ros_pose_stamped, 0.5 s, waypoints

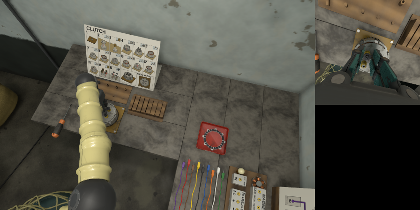R 803 -138 113, 0 0 -100, 17 -99 0, 25. Base. Camera 543 -581 1071, 37 17 -91, 41 -91 0
pose: {position: {x: 0.8033, y: -0.1384, z: 0.1127}, orientation: {x: 0.996, y: 0.086, z: 0.000, w: 0.002}}
gripper: {position: 0.0246}
base: {forward: 0.0000, left: 0.0000, turn_left: 0.000}

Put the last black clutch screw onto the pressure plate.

pose: {position: {x: 0.8423, y: -0.1040, z: 0.1341}, orientation: {x: 0.996, y: 0.086, z: 0.000, w: 0.002}}
base: {forward: 0.0000, left: 0.0000, turn_left: 0.001}
